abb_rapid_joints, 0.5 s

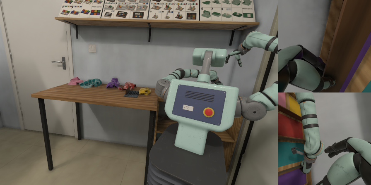R joints 26 138 53 106 147 -77 21, 456 -154 1134, 46 -16 -87, 57 81 15, 81, tips 13 -10 103, 18 89 104, 3 90 105. L joints 128 28 -85 62 90 -53 10, 743 -101 882, 54 16 -83, -38 92 -7, 1, tips 13 -31 105, 19 -43 106, 3 -46 105. Torso joints 53. Base. Camera -697 -42 1158, 85 45 -27, 48 -88 6
T_ROB_R: MoveAbsJ [26.2,137.7,53.4,106.2,146.8,-77.1,21.1], vmax, fine, tool0;
T_ROB_R: g_MoveTo 80.6;
T_ROB_R: Set_thumb [12.6,-10.3,103.3];
T_ROB_R: Set_index [17.8,89.0,104.3];
T_ROB_R: Set_middle [3.4,89.5,105.3];
T_ROB_L: MoveAbsJ [128.3,27.9,-85.1,61.9,89.6,-53.1,10.1], vmax, fine, tool0;
T_ROB_L: g_MoveTo 1.1;
T_ROB_L: Set_thumb [13.0,-30.7,104.7];
T_ROB_L: Set_index [19.4,-43.2,105.7];
T_ROB_L: Set_middle [3.5,-45.7,105.4];
Set_torso [53.2];
Set_base [0.0,0.0,0.0];

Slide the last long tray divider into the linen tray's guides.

T_ROB_R: MoveAbsJ [26.0,137.6,53.3,106.4,146.7,-76.8,21.0], vmax, fine, tool0;
T_ROB_R: Set_thumb [12.6,-10.2,103.3];
T_ROB_R: Set_middle [3.4,89.4,105.3];
T_ROB_L: MoveAbsJ [128.3,28.8,-87.1,63.9,86.8,-49.5,13.3], vmax, fine, tool0;
T_ROB_L: g_MoveTo 0.0;
T_ROB_L: Set_thumb [15.7,-46.0,98.6];
T_ROB_L: Set_index [16.7,-31.5,100.7];
T_ROB_L: Set_middle [3.2,-41.8,103.2];
